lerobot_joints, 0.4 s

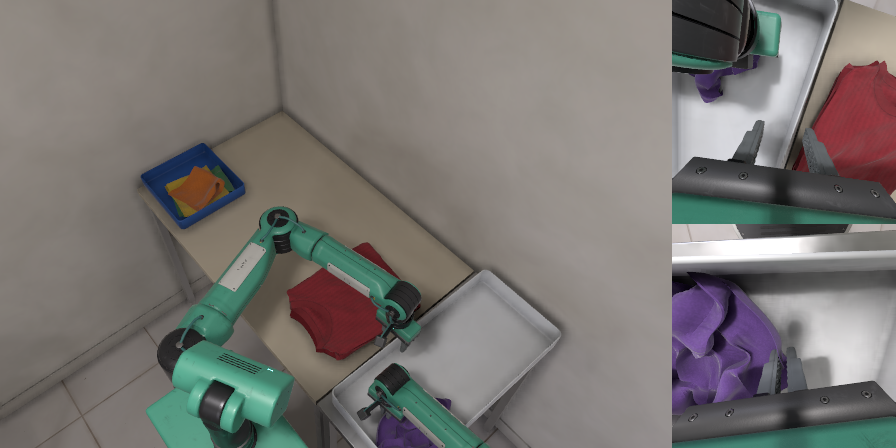R joints 77 26 -101 115 -108 81 -97, 441 -48 21, 0 -1 -100, -14 99 -1, 8. L joints 91 25 -89 103 -89 91 83, 540 44 190, 0 0 -100, -9 100 0, 50. Torso joints 647. Base. Camera -3 -365 1543, 39 47 -79, 77 -64 0
{"right_j1.pos": 76.8, "right_j2.pos": 26.5, "right_j3.pos": -100.7, "right_j4.pos": 115.1, "right_j5.pos": -108.2, "right_j6.pos": 80.7, "right_j7.pos": -96.9, "right_grip.pos": 8, "left_j1.pos": 91.1, "left_j2.pos": 25.2, "left_j3.pos": -89.3, "left_j4.pos": 103.4, "left_j5.pos": -88.8, "left_j6.pos": 90.7, "left_j7.pos": 83.4, "left_grip.pos": 46, "t1.pos": 646.8, "forward.pos": 0.0, "left.pos": 0.0, "turn_left.pos": 0.0}

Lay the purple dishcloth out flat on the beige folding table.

{"right_j1.pos": 76.8, "right_j2.pos": 26.8, "right_j3.pos": -100.7, "right_j4.pos": 115.1, "right_j5.pos": -108.0, "right_j6.pos": 80.7, "right_j7.pos": -97.2, "right_grip.pos": 2, "left_j1.pos": 91.1, "left_j2.pos": 25.2, "left_j3.pos": -89.3, "left_j4.pos": 103.4, "left_j5.pos": -88.8, "left_j6.pos": 90.7, "left_j7.pos": 83.4, "left_grip.pos": 46, "t1.pos": 646.8, "forward.pos": 0.0, "left.pos": 0.0, "turn_left.pos": 0.0}
